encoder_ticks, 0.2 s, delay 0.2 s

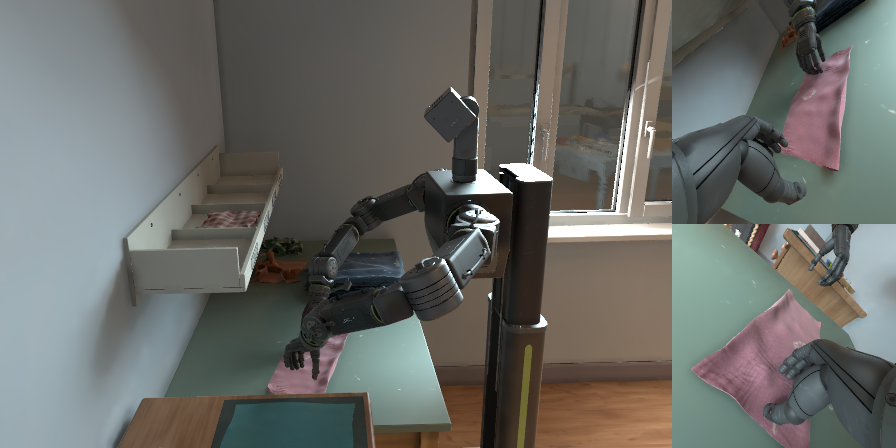R joints 56 46 -88 103 72 -38 -18, 440 -86 13, 0 0 -100, 30 95 0, 41, tips 12 12 105, 18 66 106, 3 66 105, -10 66 103, -24 68 92. L joints 92 65 -121 109 96 -27 -22, 469 229 95, 0 0 -100, -56 83 0, 50, tips 13 -8 104, 17 -71 105, 3 -71 105, -11 -71 102, -23 -73 92. Torso joints 718. Base. Camera 425 1480 867, -3 -95 -31, -100 3 -2
2682,2570,1043,3218,2866,1621,1842,41,12,12,105,18,66,106,3,66,105,-10,66,103,-24,68,92,3100,2788,675,3283,3135,1741,1801,50,13,-8,104,17,-71,105,3,-71,105,-11,-71,102,-23,-73,92,718,0,0,2048

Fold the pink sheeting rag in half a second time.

2680,2567,1042,3214,2866,1622,1840,39,13,16,104,18,64,106,3,64,105,-10,63,103,-24,64,92,3100,2787,675,3282,3137,1740,1800,50,13,-8,104,18,-70,105,3,-71,105,-11,-71,102,-23,-73,92,717,0,0,2048
